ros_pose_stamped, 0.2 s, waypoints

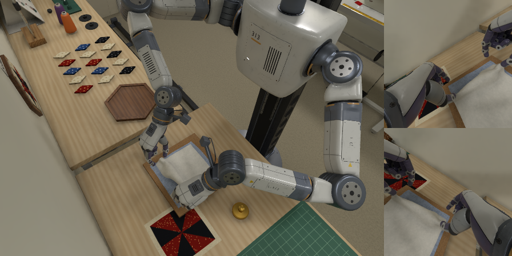R 571 -42 72, 4 25 -97, 100 2 4, 22, tips 15 21 124, 15 72 125, 6 44 74, -10 40 66, -21 39 60. L 588 112 70, -1 -25 -97, -98 22 -4, 22, tips 15 -21 124, 16 -72 125, 6 -44 74, -10 -40 66, -22 -39 60. Base. Camera 776 359 859, -39 -44 -81, -75 67 0
right_pose: {position: {x: 0.5713, y: -0.0415, z: 0.0720}, orientation: {x: -0.692, y: -0.711, z: -0.103, w: 0.074}}
right_gripper: {position: 0.0219}
right_thumb: {thumb_x: 0.0146, thumb_y: 0.0212, thumb_z: 0.1241}
right_index: {index_x: 0.0150, index_y: 0.0724, index_z: 0.1253}
right_middle: {middle_x: 0.0065, middle_y: 0.0438, middle_z: 0.0737}
right_ring: {ring_x: -0.0103, ring_y: 0.0400, ring_z: 0.0660}
right_little: {little_x: -0.0210, little_y: 0.0393, little_z: 0.0596}
left_pose: {position: {x: 0.5877, y: 0.1120, z: 0.0703}, orientation: {x: 0.619, y: -0.776, z: 0.094, w: 0.084}}
left_gripper: {position: 0.0215}
left_thumb: {thumb_x: 0.0152, thumb_y: -0.0214, thumb_z: 0.1244}
left_index: {index_x: 0.0156, index_y: -0.0723, index_z: 0.1252}
left_middle: {middle_x: 0.0062, middle_y: -0.0435, middle_z: 0.0739}
left_ring: {ring_x: -0.0096, ring_y: -0.0401, ring_z: 0.0656}
left_little: {little_x: -0.0216, little_y: -0.0390, little_z: 0.0598}
base: {forward: 0.0000, left: 0.0000, turn_left: 0.000}

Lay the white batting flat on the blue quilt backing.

right_pose: {position: {x: 0.5645, y: -0.0412, z: 0.0669}, orientation: {x: -0.693, y: -0.710, z: -0.094, w: 0.083}}
right_gripper: {position: 0.0338}
right_thumb: {thumb_x: 0.0146, thumb_y: 0.0132, thumb_z: 0.1242}
right_index: {index_x: 0.0150, index_y: 0.0804, index_z: 0.1253}
right_ring: {ring_x: -0.0103, ring_y: 0.0402, ring_z: 0.0654}
right_little: {little_x: -0.0212, little_y: 0.0394, little_z: 0.0594}
left_pose: {position: {x: 0.5817, y: 0.1132, z: 0.0672}, orientation: {x: 0.620, y: -0.775, z: 0.086, w: 0.090}}
left_gripper: {position: 0.0333}
left_thumb: {thumb_x: 0.0152, thumb_y: -0.0134, thumb_z: 0.1244}
left_index: {index_x: 0.0156, index_y: -0.0803, index_z: 0.1252}
left_middle: {middle_x: 0.0061, middle_y: -0.0434, middle_z: 0.0735}
left_ring: {ring_x: -0.0097, ring_y: -0.0402, ring_z: 0.0648}
left_little: {little_x: -0.0215, little_y: -0.0390, little_z: 0.0595}
